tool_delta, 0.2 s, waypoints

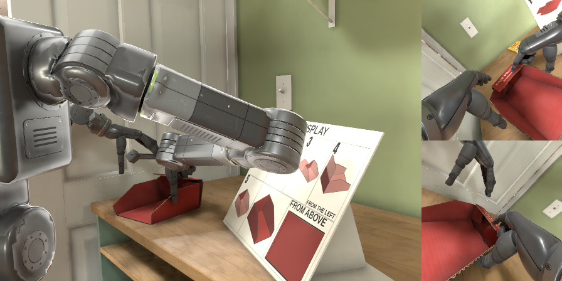R -102 262 1118, 1 88 47, 1 -47 88, 63, tips 18 -8 123, 15 97 126, 6 44 74, -10 40 66, -22 39 59. L -217 210 1203, 29 95 6, -87 29 -41, 96, tips 15 12 123, 21 -106 124, 4 -106 125, -12 -107 122, -28 -104 102. Base. Camera 1202, 0 13 99, 100 3 0

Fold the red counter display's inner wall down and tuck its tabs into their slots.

R498498502501500500496t501501501i500494501m500500500r500500500l500500499 L473488502490502506500t500500500i500500500m500500500r500500500l500500500 B500500500
